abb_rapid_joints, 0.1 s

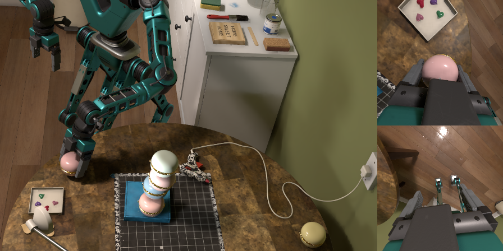R joints 103 6 -99 90 -77 83 -98, 407 50 188, 0 0 -100, 0 -100 0, 94. L joints 52 46 -49 69 60 -71 7, 593 377 38, 34 -3 -94, -12 -99 -1, 78. Torso joints 155. Camera 1373 1267 1368, -62 -38 -68, -62 78 13
T_ROB_R: MoveAbsJ [103.4,5.8,-99.1,89.7,-76.5,82.6,-97.9], vmax, fine, tool0;
T_ROB_R: g_MoveTo 94.0;
T_ROB_L: MoveAbsJ [52.1,46.3,-49.1,69.2,59.9,-71.3,6.7], vmax, fine, tool0;
T_ROB_L: g_MoveTo 78.1;
Set_torso [154.9];

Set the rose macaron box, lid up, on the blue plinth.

T_ROB_L: MoveAbsJ [53.2,48.2,-48.1,71.0,61.1,-73.7,6.4], vmax, fine, tool0;
T_ROB_L: g_MoveTo 64.0;
